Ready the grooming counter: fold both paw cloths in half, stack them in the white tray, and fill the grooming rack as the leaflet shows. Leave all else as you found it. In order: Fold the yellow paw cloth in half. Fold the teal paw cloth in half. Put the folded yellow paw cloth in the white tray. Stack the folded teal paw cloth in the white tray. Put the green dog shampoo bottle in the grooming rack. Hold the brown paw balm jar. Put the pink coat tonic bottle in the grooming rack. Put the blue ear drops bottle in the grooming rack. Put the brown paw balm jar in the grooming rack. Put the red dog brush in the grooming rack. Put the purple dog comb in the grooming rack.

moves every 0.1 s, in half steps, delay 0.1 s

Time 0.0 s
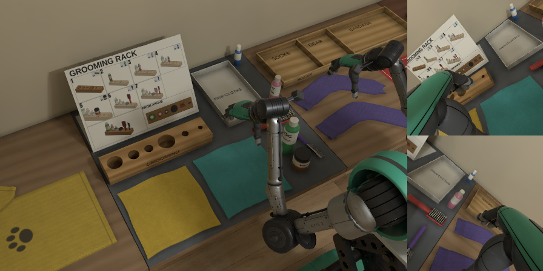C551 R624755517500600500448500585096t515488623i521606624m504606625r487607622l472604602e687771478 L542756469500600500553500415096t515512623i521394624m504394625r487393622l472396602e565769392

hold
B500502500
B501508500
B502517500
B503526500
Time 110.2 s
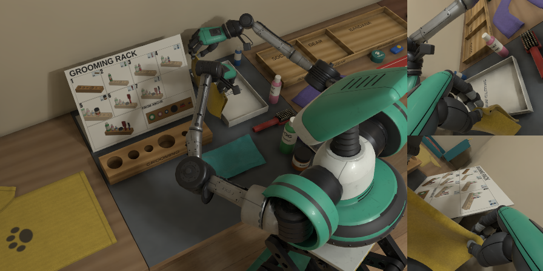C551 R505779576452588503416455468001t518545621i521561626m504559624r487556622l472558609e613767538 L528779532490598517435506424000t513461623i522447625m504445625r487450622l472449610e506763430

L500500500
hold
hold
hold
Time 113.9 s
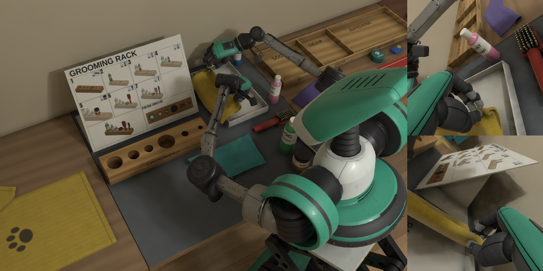C551 R522803585462592507411465471001t518545622i521561626m504560624r487555622l472557609e624775539 L546802542490598516436506424000t513461623i522447625m504445625r487450622l472449610e515772438

R520520511504502490500m500498499 L520520511
R520518511504504490500 L521520509
R519518509504504490500 L521520509
R519518509504504490500 L520518511
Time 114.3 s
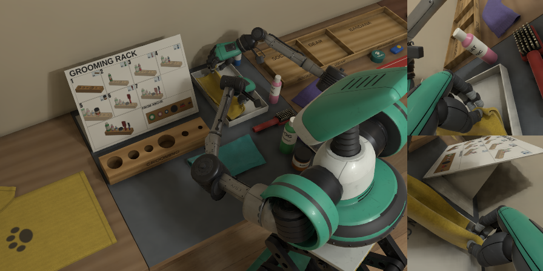C551 R525806587468594510408472472001t518545622i521561626m504559624r487555622l472557609e625775539 L549806544490598517436506424000t513461623i522447625m504445625r487450622l472449610e517773439

R519516509504504490500 L519516509
R519514509504504490500 L521514509
R520512511 L522514512
R523512514 L524512515
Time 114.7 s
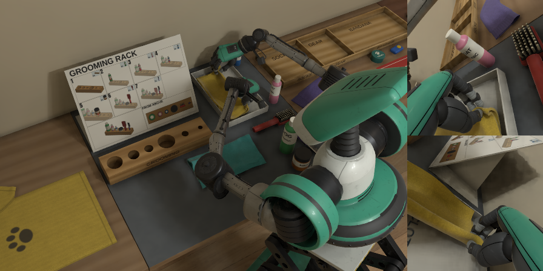C551 R530810590474596514406479474001t518544622i521561626m504559624r487555622l472557609e628775540 L554810547490598516436506424000t513461623i522447625m504445625r487450622l472449610e520775442

R523510514 L524508512e510492512
R520508511 L519506509
R513504507 L513504507e502486507
R509502505 L509502505501500499500
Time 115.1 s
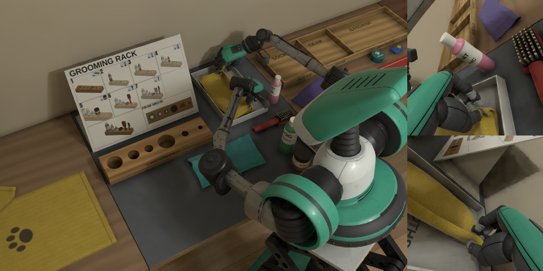C551 R534812592474596514406479473001t518544622i521561626m504559624r487555622l472557609e630775540 L558812549490598517436506424000t513461623i522447625m504445625r487450622l472449610e522773444

L504500501
R503500500 L503500500
hold
hold
Le496488502
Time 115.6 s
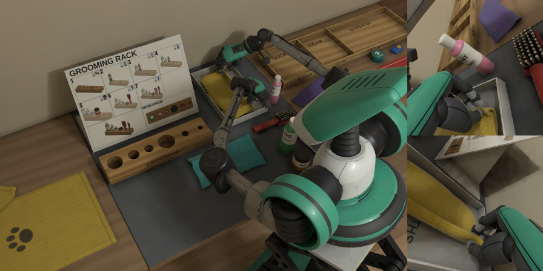C551 R534812593474596514406479473001t518544622i521561626m504559624r487555622l472557609e630775540 L558812550490598517436507424000t513461623i522447625m504445625r487450622l472449610e522773445

Rt499504499i499492498m500499500r500502500l500502500 Lt503490497i499505498m500503499r500499500l500498500
Rt498494502i499498499m500502501r500506500l500506500 L501498501t503499500i499498500m500498500r500493500l500495500e494484503
R500498500t497488503i500500499r500507500l500507500 L504500501t502503501i499495500m500497500r500491500l500492500
R500494500t498482502i500506499m500508500r500510500l500508500 L503494503t502510501i500489500m500491500r501489500l499489500e494482503
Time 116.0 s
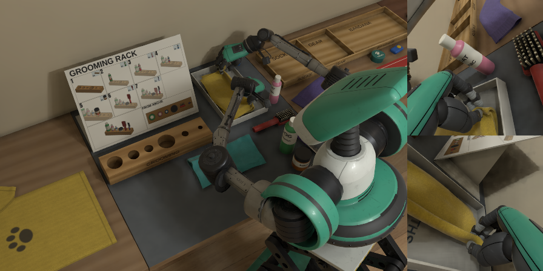C551 R534812593474596514406479473004t517542623i521561626m504560625r487558622l472560609e630775540 L559812550490598517436507424002t513461624i521445625m504444625r487446622l473446610e521770445

R500488500t498489501i500502500m500501500r500503500l501503500 L503490500t502506501i500495500m500496500r500496500l500494500
R501476499t500492500i500506500m500505500r500506500l501506500 L501478499t501508500i500493500m500494500r500493500l500493500e490470502
R500464497t500498500i500502500m500502500r500502500l500503500 L500466497t500502500i500499500m500499500r500497500e489460503
R497458497t500495500i500506500m500506500r500506500l500507500 L496456496t500506500i500494500m500494500r500492500l500492500
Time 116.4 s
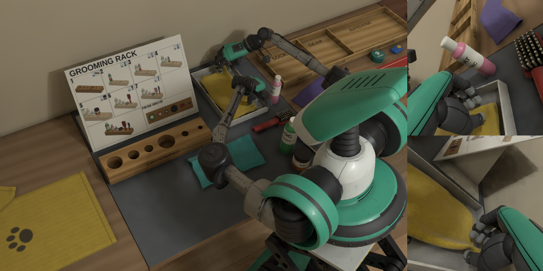C551 R534809593474596514406479474023t515527624i521565625m504565625r487566622l473567609e630774541 L559809550490598517436507424018t515469624i521437625m504437625r487438621l472436610e520764446

R496460493 L494458492
R491464489 L490462488t500504500
R488466486 L486468486
R490476488r500501500 L487476488
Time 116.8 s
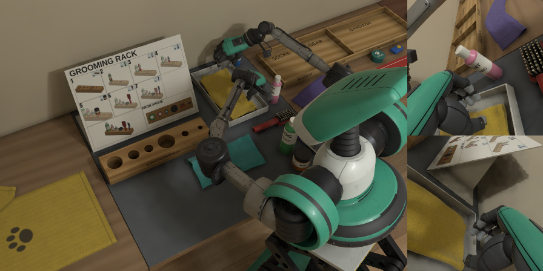C551 R533802592474596514406479474031t515524624i521570625m504570625r487570622l473573609e630772541 L558802549490598517436507424027t515474624i521432625m504432625r487431622l472430610e518761445

R491484492 L490484490
R496492496 L494492494
hold
hold
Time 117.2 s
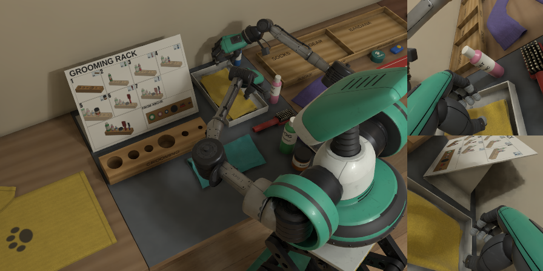C551 R532798590474596514406479473032t515523624i521570625m504570625r487571622l473573609e630771541 L556798547490598517436507424028t515474624i521432625m504432625r487431622l472430610e516760443

R501492490500502497500 L494492489499504501500
R502484480501506496500 L484486479499508501500
R503474467501512493500 L469478465496512502500
R505470457501516490500e531486508 L461474454494516500500
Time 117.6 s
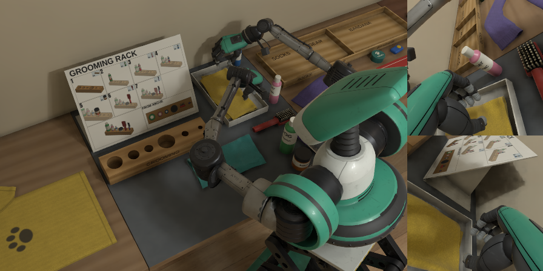C551 R532796586478596515404482477032t515523624i521570625m504570625r487571622l473573609e633771542 L553796543490598516432505427028t515474624i521432625m504432625r487431622l472430610e513760440

R506462445500520489500 L452468440493522502500e464486463
R507460435498526487500 L445466431492528503500
R508468425496530490500 L440472429492532503500
R509482423494532494500 L443482429492532500500
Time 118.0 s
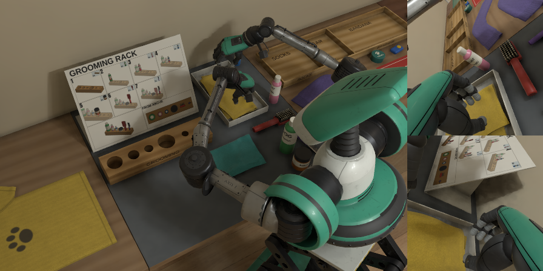C551 R534789576487598518401489492032t515523624i521570625m504570625r487571622l473573609e638768543 L544790532491599514422501438028t515474624i521432625m504432625r487431622l472430610e507758434

R511492425494534497500 L446492435490532499500
R512496429493534499500 L450496439490532499500
R513496435492534500500 L455498446490532499500
R513496437492534503500 L458498449492530500500e490494482
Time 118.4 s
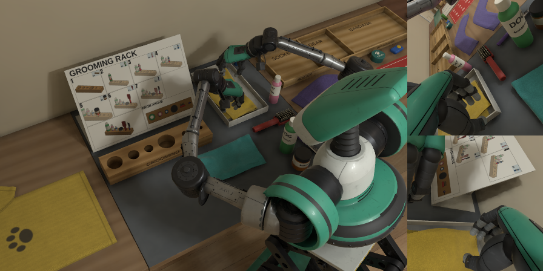C551 R537788559493599516402490519032t515523624i521570625m504570625r487571622l473573609e644768543 L532789517494599510409499459028t515474624i521432625m504432625r487431622l472430610e502759425

R514496439492536503500 L461498451492530500500
R514498439493536502500 L463498454492528500500
R513498440493534502500 L466500457493528499500
R511498442493534502500 L465498458493528499500
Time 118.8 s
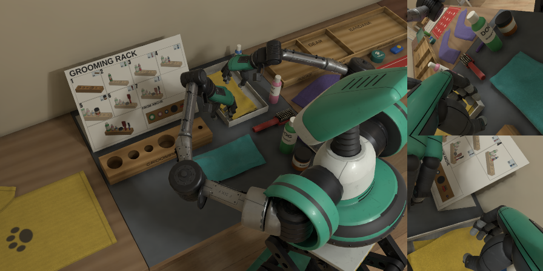C551 R540787547495599512410490543032t515523624i521570625m504570625r487571622l473573609e645769543 L525788507496600506402498479028t515474624i521432625m504432625r487431622l472430610e501758422

R511498442493534502500 L466498460493528499500
R511498442493534502500 L468498461493528499500
R511498442493534502500 L469500463493528499500
R511498442493534502500e462504500 L471500464493528499500e497490497
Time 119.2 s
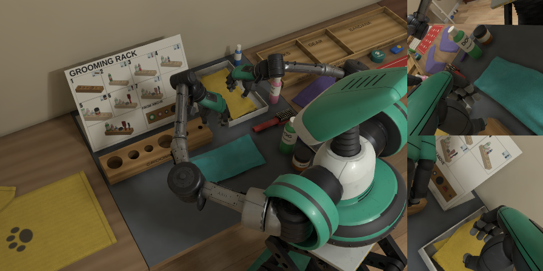C551 R543787535495600509423491563032t515523624i521570625m504570625r487571622l473573609e640771542 L519788499498600502400498499028t515474624i521432625m504432625r487431622l472430610e500758421

R513498440493534499500 L471500464496528499500
R514500439491534497500t500499500i500501500m500502500r500501500l500501500 L471500464496530499500t500501500i500499500m500499500l500499500
R513504437490534496500e445492497 L472502465497530497500e497488494
R511508436491534495500t500498500i500502500m500502500r500502500l500502500e446476499 L474506467497530497500t500502500r500499500l500498500e494480492
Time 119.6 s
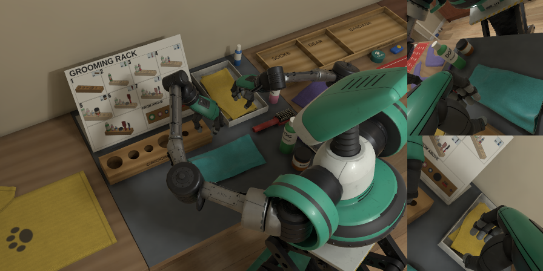C551 R546787523497600504441495581033t515523624i521571625m504571625r487572622l472573609e631771542 L513788492500600500402500520029t515475624i521431625m504431625r487431622l472429610e499756420

R511516439491534495500i500502500e448466500 L475512468499528499500t500501500m500499500e494480489
R510522440491532495500t500498500i500502500m500502500r500502500l500502500e453450503 L478518468499528499500t500501500i500499500m500499500r500498500e496484490
R509526447491530495500e460442504 L481522474499526499500t500501500e496484493
R507522457493526496500i500501500e466446501 L484520479499522499500e497484494
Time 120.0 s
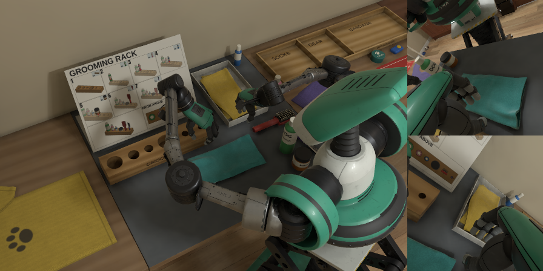C551 R548792510501600499461501592037t514521624i521573625m504573625r487574622l472575609e621762542 L508792485502600499408502538031t515476624i521430625m504430625r487429622l472428610e498753418

R505518469494520497500l500501500e474462498 L488516486499516499500
R504512479494512497500e483476498 L493510490499510499500e499490499
R503506489496506499500 L497504494
L498502496500502500500
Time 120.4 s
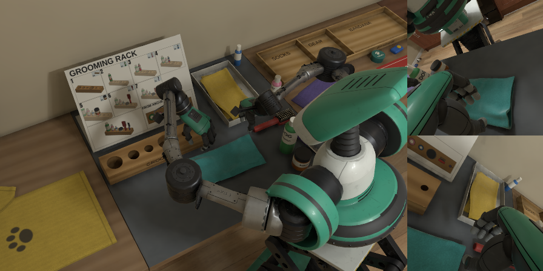C551 R549794506502600496470505595038t514520624i521573625m504574625r487574622l472576609e618756542 L507794483502600499411503546032t515476624i521430625m504430625r487429622l472428610e498751418

L500498500
hold
hold
Re501474501
Re503450503
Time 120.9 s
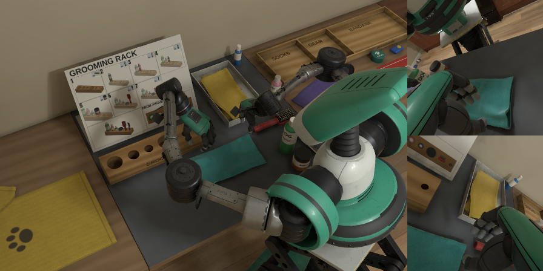C551 R549795505502600495471505595038t514520624i521573625m504574625r487574622l472576609e617755542 L507794483502600499411503546032t515476624i521430625m504430625r487429622l472428610e498751418

Re503440503
Re503442500
R500498500e503442497
hold
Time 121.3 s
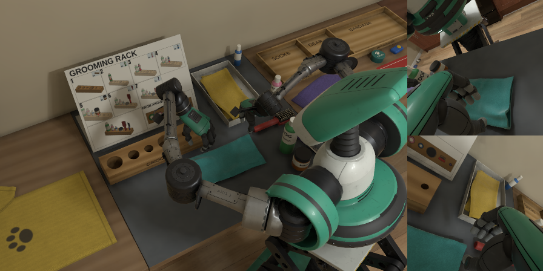C551 R549795505502600495471505595038t514520624i521573625m504574625r487574622l472576609e618746542 L507795483502600499411503546032t515476624i521430625m504430625r487429622l472428610e498751418

Re500480497
hold
hold
R500506500 L500506500
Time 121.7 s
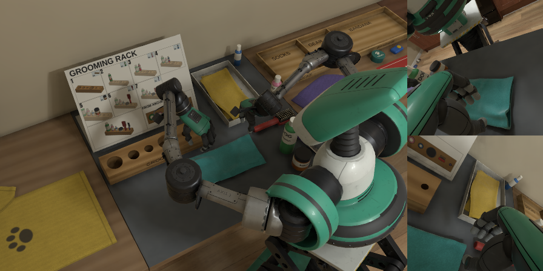C551 R549795506502600495471505595038t514520624i521573625m504574625r487574622l472576609e618740542 L507794483502600499411503546032t515476624i521430625m504430625r487429622l472428610e498751418

R500516500e499494499 L500514500e501494499
R500528500e497488497 L499526499
R499534499 L497534500e500498500
R500542497 L499544499
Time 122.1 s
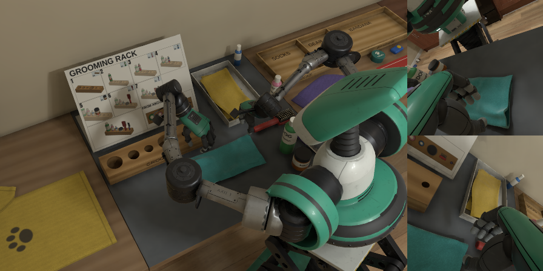C551 R549799506502600495471505595038t514520624i521573625m504574625r487574622l472576609e618739541 L506798483502600499411503546032t515476624i521430625m504430625r487429622l472428610e498751418

R499542499 L499542501
R500544500 L500542500
R499540499 L500538500
R499532499 L500530500
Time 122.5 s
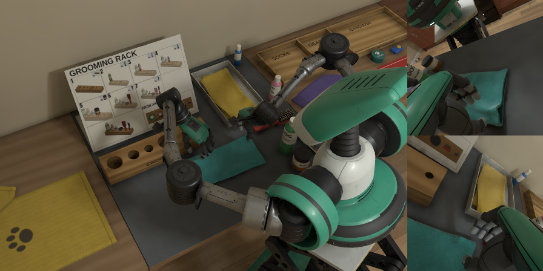C551 R549807505502600495471505595038t514520624i521573625m504574625r487574622l472576609e616744541 L506807483502600499411503546032t515476624i521430625m504430625r487429622l472428610e498754418

R499520499 L500522500
R500510500e496498499
hold
hold
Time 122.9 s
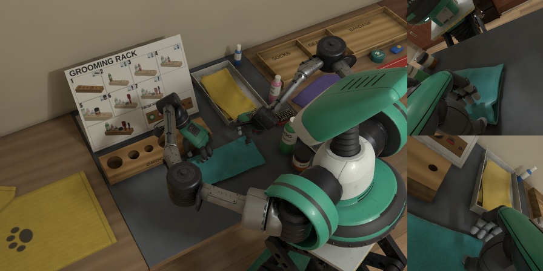C551 R549811505502600495471505595038t514520624i521573625m504574625r487574622l472576609e616744541 L506811483502600499411503546032t515476624i521430625m504430625r487429622l472428610e498756418

hold
R500500500 L500502500
R499508501 L501510499
R496516502 L501518499
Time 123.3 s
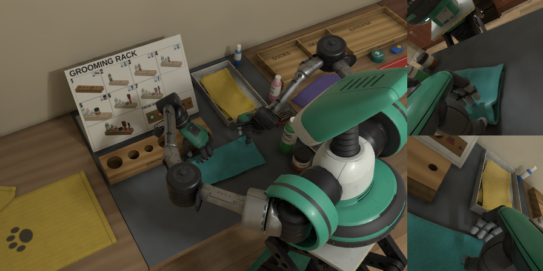C551 R549812505502600495471505595038t514520624i521573625m504574625r487574622l472576609e616745541 L506811483502600499411503546032t515476624i521430625m504430625r487429622l472428610e498756418

R494522500 L501524499
R496522499 L500524500
R497516500 L503516500
R500510500 L501510499
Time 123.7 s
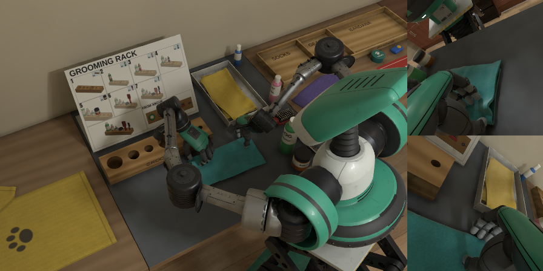C551 R548815505502600495471505595038t514520624i521573625m504574625r487574622l472576609e615746541 L506815483502600499411503546031t514476624i521430625m504430625r487429622l472428610e498758418

Rt501499500 L500504500500498500500t501500500
R500502500
R500502500 Lt502500500m500498500
L500504500
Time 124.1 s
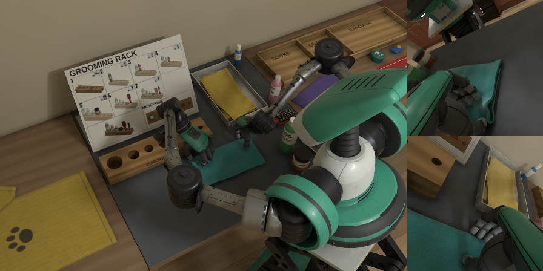C551 R548816505502600495470505595039t514520624i521573625m504574625r487574622l472576609e614747541 L506816483503600499411503546032t515477624i521431625m504430624r487429622l472428610e498758418

R501504499 Li500499501m499498501
Rt502499500
Lt501499500
Li500498500
Lm500498501
Rt502498501
Rt501501501i500498500m500498500r500497500l500498500 Lt501497500i500501500m500502500r500503500l500503500
Rt501502500i500499500m500499500r500495500l500495500 Lt500496500i500502500m500501500r500506500l500506500
R500504500t501509499i500495500m500498500r500495500l500494500 L500506500t501490498i500505499m500502499r500506500
Rt501516496i500492498m500496499r500496500l500495500 Lt501484496i500509498m500504499r500505500l500504500
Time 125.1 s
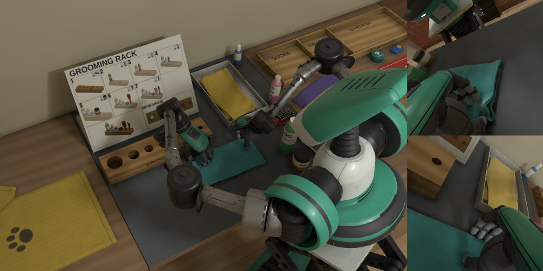C551 R548816505502600495470506595036t515522624i521572625m504573625r487570622l472572609e614747541 L506816483503600499411503546026t515473624i521432625m504431625r487434622l472432610e498758418

Rt502517496i500492498m500495499r500497500 L499504501t501484496i500509498m500505499l500502500
Rt502516496i500493498m500495499r500497500l500498500 Lr500502500
Rt501511498i500496500m500496500r500497500l500497500 Li499507499m500504500r500503500l501502500
Ri500497500r500497500 L499504501t500496499i499507499m500504500r500503500l501503500
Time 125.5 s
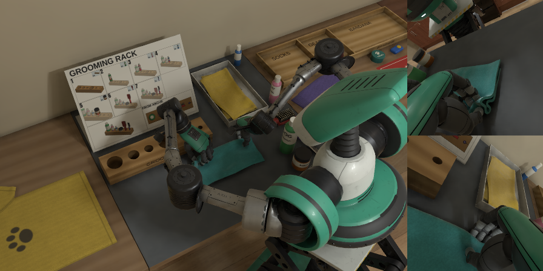C551 R548816505502600495470506595015t516535621i521563623m504567624r487566622l472569609e614747541 L507816483503600499411503546008t516459621i521437624m504435624r487437622l472435610e498758418

R499504501t500507499i500497500m500497500r500497500l500497500 L499506501r500503500l500503500
Rt500508498i500496500m500497500r500496500l500496500 Lt500495498i500507498m500504499r500503500l500503500
Rt501508498m500497500 Lt501494498i500507498m500504499r500503500l500503500
Rt501509498i500496500m500497500r500497500l500497500 L496504502
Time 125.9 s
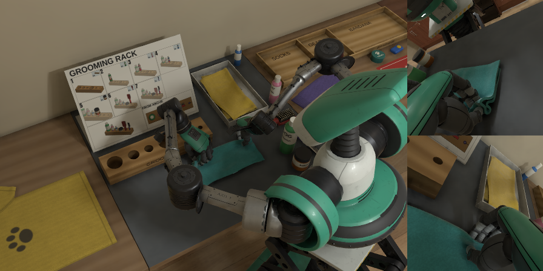C551 R548816505502600495470505595011t516536622i521560624m504564624r487562622l472564609e614747541 L507816482503600499411503546005t516459621i521439624m504438624r487440622l472438610e498758418

Ri500496499m500496499r500497500l500497500 L496504502
R499506504t501510497i500496499r500497500 L496506502i500507498r500501500
Rt501511497i500496499m501496499r500497500l500497500 Lm500503500r500501500l500501500
Li500508498
R499504504i499496499 Lt500494498r500501500
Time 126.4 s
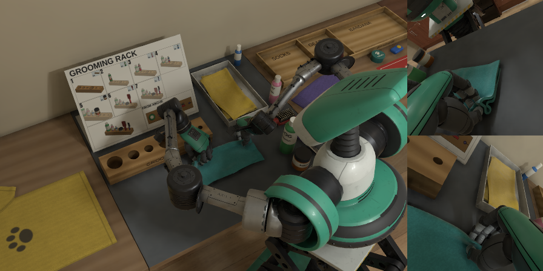C551 R548816505502600495470505595008t516537623i521558624m504561624r487558622l472560609e614747541 L507816482503600499411503546004t516458621i521439625m504440624r487442622l473440610e498758418

Rt501511496i499495498r500498500l501499500 Lr500502500l500501500
Rt501511496m500497499 Li499508498m501503499
Rl500499500 Lt501493498
Ri500495499 L496504502l500501500
Li500509497m500503499
Lr500501500
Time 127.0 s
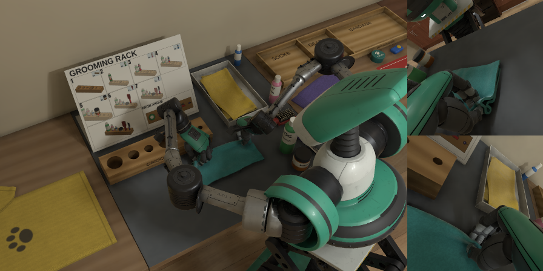C551 R548816505502600495470505595006t516538622i521558624m504560624r487557622l472559609e614747541 L507816482503600499411503546003t516458622i521439625m504440624r487443622l472442610e498758418

Rt501511496i500494498m500497499r500499500l500499500 Lt501493497
hold
R500506503
R500504503
R500502503 L496502502
R500498503 L496498502m500503499
R501490501 L497490500
R501482501 L500482500
R501474499 L501474499
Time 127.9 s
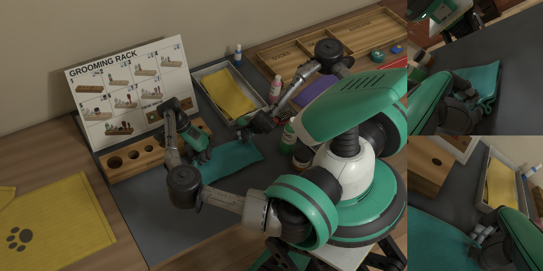C551 R548815505502600495470505595005t516539622i521558624m504560624r487556622l472558609e615747541 L506814483503600499411503546003t516458621i521440625m504441624r487444622l472442610e498758418

R501470499m500497499 L501470496
R501468496 L500470494
R504470496e501480499 L500470494
R504474496 L501474496l500501500e498484496
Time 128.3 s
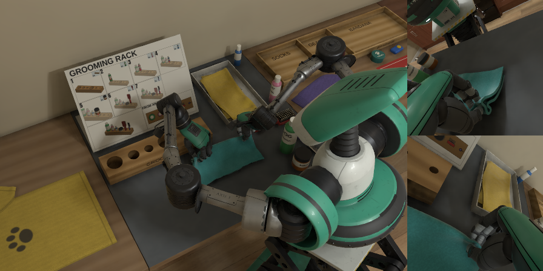C551 R548809505502600495471505595005t516539622i521558624m504560624r487556622l472558609e615744541 L507809482502600499411503546003t516458621i521440625m504441624r487444622l472442610e497756416

R503478497 L501478496
R501482499 L500484497
R503490500 L500492497
R503494500 L499496499
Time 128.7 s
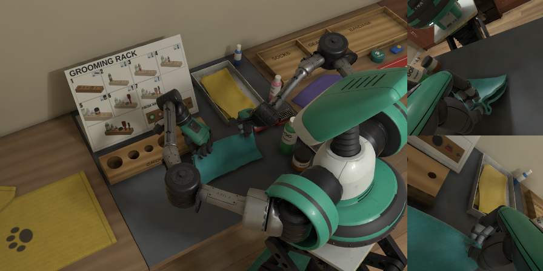C551 R548805504502600495470505595005t516539622i521558624m504559624r487556622l472558609e616741541 L507805481502600499411503546003t516458621i521440625m504441624r487444622l472443610e497754416

L499498499
hold
Rt501511496
R500498500 L500498500
R501492499 L500492497
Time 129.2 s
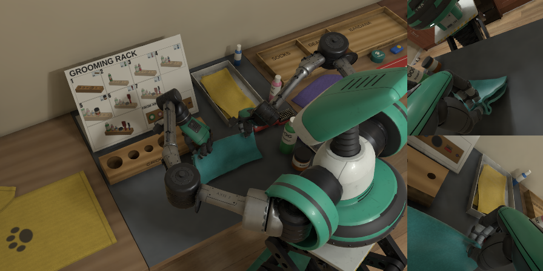C551 R549805504502600495470505595005t516539622i521558624m504559624r487556622l472558609e616741541 L507804481502600499411503546003t516458621i521440625m504441624r487444622l472443610e497753416

R503484497 L501486496
R503474494 L504474493
R504464493 L505464491
R505452491 L505452491
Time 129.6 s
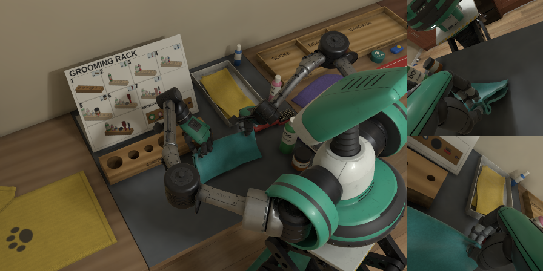C551 R549801503502600495471505595005t516539622i521558624m504559624r487556622l472558609e616739541 L507800480502600499411503546003t516458621i521440625m504441624r487444622l472443610e497752414

R505444491e506462494 L506444494
R504438496501498501500e508448491 L504436496500498500500
R500434500501496501500 L504434498500496500500e500468497
R500438508503492503500 L503438500501492501500
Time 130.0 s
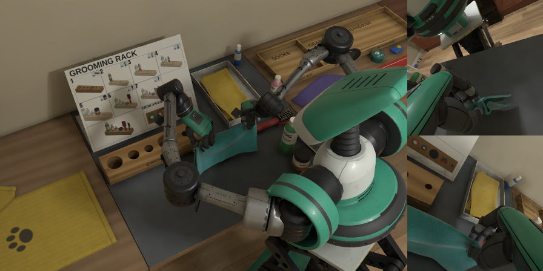C551 R550789502501600496470504595005t516539622i521558624m504559624r487556622l472558609e618731540 L508789479502600499411502545003t516458621i521440625m504441624r487444622l472443610e496747413

R495432517504488504500 L503434506503488503500
R495442523504484504500 L506444506500486503500
R491444530504484504500 L506446508500484503500t501492497
R488454538506484506500 L506454511503482503500
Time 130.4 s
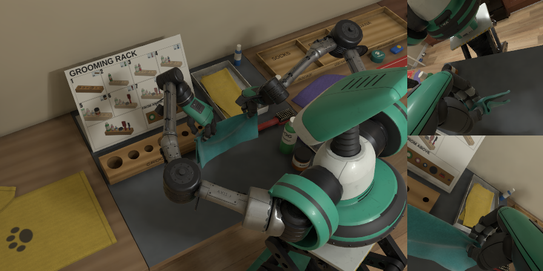C551 R548777506499600498461501592005t516539622i521558624m504559624r487556622l472558609e624727540 L509777480501600500407501537003t516458621i521440625m504441624r487444622l472443610e497742413

R485464541506482506500 L506464511503482503500m500503499
R487476540504480507500 L507476510503480503500
R490486534504480507500 L507486510503480500500e497488489
R491492533504478507500e540510507 L507492510503478500500r500501500
